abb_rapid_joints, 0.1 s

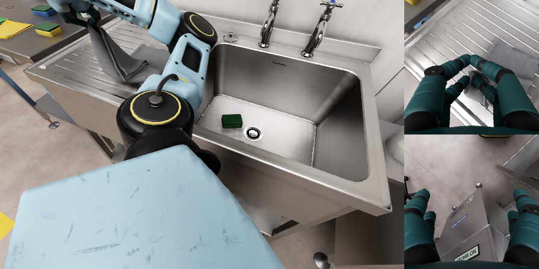R joints 144 54 -126 110 -59 91 136, 418 -242 1033, 0 0 -100, 0 100 0, 112, tips 19 -66 131, 19 66 131, -19 66 131, -19 -66 131. L joints 82 56 65 113 131 108 -154, -33 708 1098, 7 72 -69, 100 -10 0, 0, tips 18 3 132, 19 -7 133, -19 -9 133, -19 9 133. Torso joints 610. Camera 77 70 1302, 20 56 -80, 94 -34 0
T_ROB_R: MoveAbsJ [144.4,53.9,-126.3,109.7,-59.1,90.9,136.0], vmax, fine, tool0;
T_ROB_R: g_MoveTo 111.7;
T_ROB_R: Set_thumb [18.6,-65.9,131.1];
T_ROB_R: Set_index [18.6,65.8,131.2];
T_ROB_R: Set_middle [-18.6,65.8,131.2];
T_ROB_R: Set_ring [-18.6,-65.8,131.2];
T_ROB_L: MoveAbsJ [81.8,56.4,65.3,112.8,130.6,108.3,-154.5], vmax, fine, tool0;
T_ROB_L: g_MoveTo 0.0;
T_ROB_L: Set_thumb [18.4,3.2,131.6];
T_ROB_L: Set_index [18.6,-7.0,132.6];
T_ROB_L: Set_middle [-18.6,-8.7,133.3];
T_ROB_L: Set_ring [-18.6,9.0,132.9];
Set_torso [610.5];

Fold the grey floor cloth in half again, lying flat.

T_ROB_R: Set_thumb [18.6,-65.8,131.2];
T_ROB_R: Set_index [18.6,65.7,131.2];
T_ROB_R: Set_middle [-18.6,65.7,131.2];
T_ROB_R: Set_ring [-18.6,-65.7,131.2];
T_ROB_L: MoveAbsJ [83.0,56.8,63.5,105.0,131.9,106.9,-150.7], vmax, fine, tool0;
T_ROB_L: Set_thumb [18.4,-11.5,124.2];
T_ROB_L: Set_index [18.6,16.8,119.9];
T_ROB_L: Set_middle [-18.6,16.5,120.0];
T_ROB_L: Set_ring [-18.6,-15.7,119.1];
